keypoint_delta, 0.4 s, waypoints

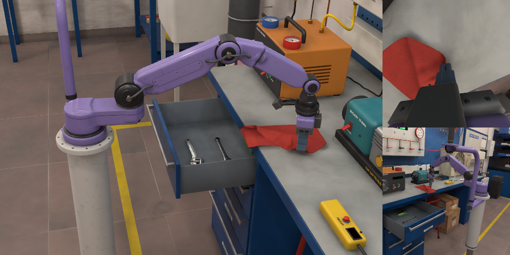R 353 870 1309, 2 100 2, -21 2 -98, 2. Camera 1136, 1 53 85, 100 -1 0

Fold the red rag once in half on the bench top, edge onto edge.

R501493506501499492503499500
